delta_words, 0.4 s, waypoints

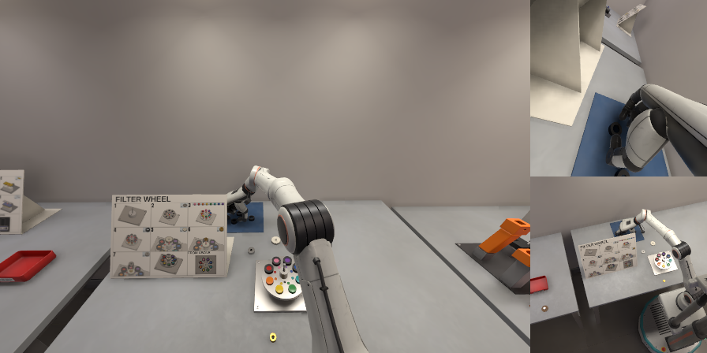R -157 615 689, 0 100 0, -96 0 27, 21, tips 24 36 155, 24 97 157, 9 62 105, -14 57 94, -30 55 84. Base. Camera 629, 0 47 88, 100 0 0

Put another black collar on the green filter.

R down 13 close 1t500500500i500500500m500500500l501500500 B500499500
